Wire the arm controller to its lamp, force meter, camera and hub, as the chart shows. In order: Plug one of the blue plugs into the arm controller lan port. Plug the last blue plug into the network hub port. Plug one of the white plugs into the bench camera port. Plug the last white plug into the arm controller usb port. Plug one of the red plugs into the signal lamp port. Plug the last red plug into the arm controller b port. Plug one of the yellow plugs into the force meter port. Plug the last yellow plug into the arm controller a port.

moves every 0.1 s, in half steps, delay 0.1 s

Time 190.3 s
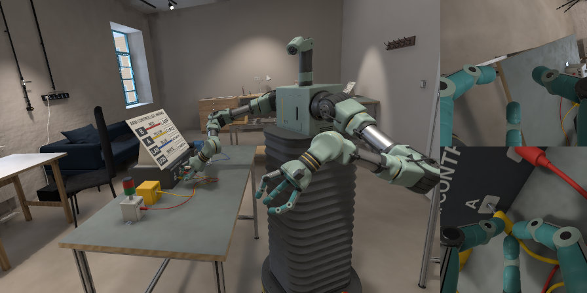C516 R442631558430570514569571486010t500481647i509503643m492503643e491566616 L528596411422562489439421491046t500531647i526485646m473485646e639585416

R465492516
R463494514500500500500
R465494516
R465496516
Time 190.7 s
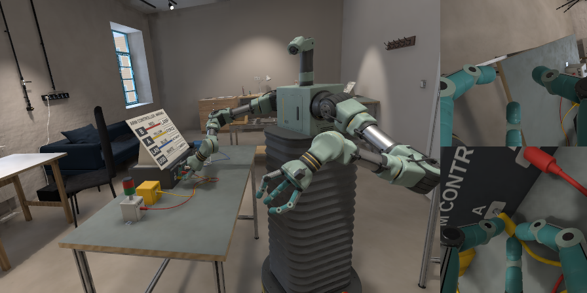C516 R439630559430570513569571486012t500481647i509507643m491506643e491565616 L528596411422562489439421491046t500531647i526485646m473485646e639585416

R468498515
hold
hold
hold
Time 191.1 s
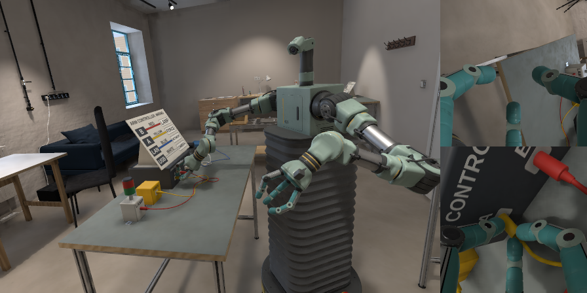C516 R436630559431571513570571486012t500481647i509507643m491507643e491565617 L528596411422562489439421491046t500531647i526485646m473485646e639585416

R499502504
R510504500
R513506500
hold
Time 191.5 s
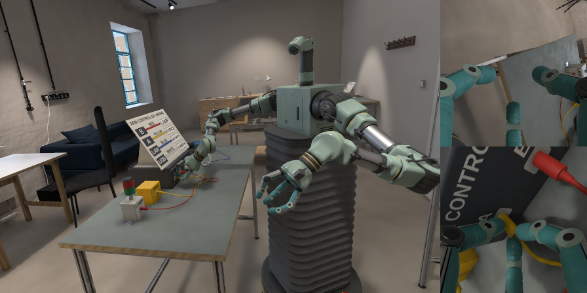C516 R436630559430570514569571486011t500481647i509505643m491505643e491565616 L528596411422562489439421491046t500531647i526485646m473485646e639585416

R507500501
hold
hold
hold
